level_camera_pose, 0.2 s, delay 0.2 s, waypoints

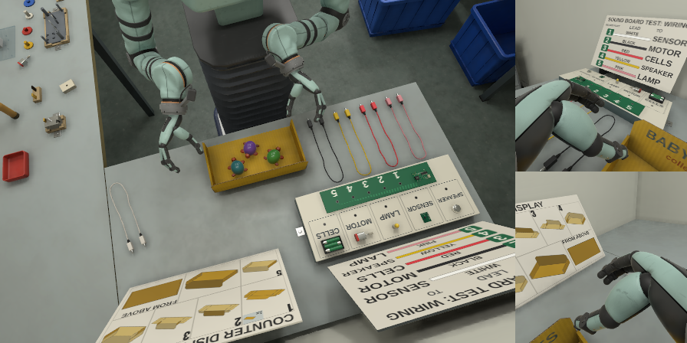R -216 683 273, 50 64 -58, -76 0 -65, 60, tips 13 3 105, 18 76 106, 4 75 105. L 81 704 401, -18 61 -78, -96 7 27, 60, tips 12 -3 105, 17 -76 106, 4 -75 105. Base. Camera 853, -5 94 33, 100 6 0
R446671318550564442424500435060t500500500i500500500m500500500 L520676350482561422404507527060t500500500i500500500m500500500 B500500500

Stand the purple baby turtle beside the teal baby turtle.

R446671318551564442424500435060 L545673350486562423402503521060t501500500m500501500
